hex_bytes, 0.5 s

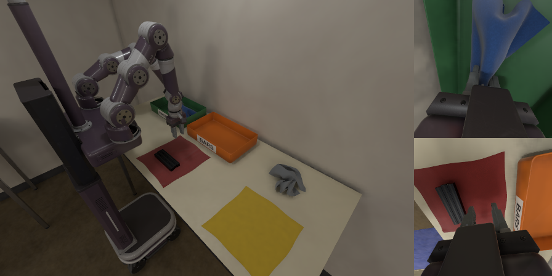R -174 644 856, -1 100 1, 72 0 69, 38. L -212 722 1284, 24 94 23, -68 33 -65, 21. Base. Camera 760, -2 62 78, 100 3 0

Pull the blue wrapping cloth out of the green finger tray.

7FF7FC7FE80080080098580B9A67B05E07EB803D6C800800800
